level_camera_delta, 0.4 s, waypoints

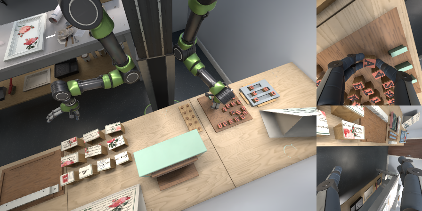R -625 717 306, -67 65 -36, -57 -76 -31, 126, tips 0 -75 146, 12 74 147, -12 74 147. L 304 910 454, -3 100 -2, 24 2 97, 23, tips 0 21 145, 12 -19 146, -12 -19 146. Base. Camera 1799, -9 89 45, 100 10 0

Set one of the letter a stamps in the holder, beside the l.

R500500500i500500500m500500500 L503458501498496500485t500492498i500506498m500506498
